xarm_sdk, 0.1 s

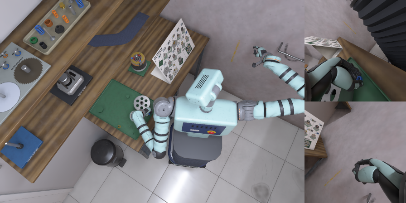R 439 -317 1163, 26 2 -97, 96 8 26, 0, tips 28 65 80, 24 92 102, 4 34 54. L 85 364 825, 0 0 -100, -86 51 0, 9, tips 13 -27 105, 20 -48 106, 5 -49 105. Base. Camera -359 153 2351, 33 12 -93, 12 -99 -8
right.set_servo_cartesian([439.2, -317.4, 1162.5, 165.1, 0.1, 95.0])
right.set_gripper_position(0)
right.move_thumb(27.5, 65.1, 79.5)
right.move_index(24.3, 91.8, 102.1)
right.move_middle(4.2, 34.1, 53.8)
left.set_servo_cartesian([85.3, 363.5, 824.8, 179.9, 0.1, -120.5])
left.set_gripper_position(98)
left.move_thumb(12.7, -27.0, 104.6)
left.move_index(20.4, -48.4, 106.0)
left.move_middle(5.4, -49.4, 105.5)
base.move(0.0, 0.0, 0.0)

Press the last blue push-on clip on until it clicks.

right.set_servo_cartesian([439.1, -317.5, 1162.6, 165.0, 0.1, 95.0])
right.move_thumb(27.5, 65.1, 79.4)
right.move_index(23.8, 91.4, 101.8)
right.move_middle(4.2, 34.1, 53.7)
left.set_servo_cartesian([90.7, 364.8, 850.9, 180.0, 0.1, -120.5])
left.set_gripper_position(0)
left.move_thumb(13.6, -33.6, 102.8)
left.move_index(19.5, -44.3, 104.7)
left.move_middle(5.3, -46.3, 104.3)
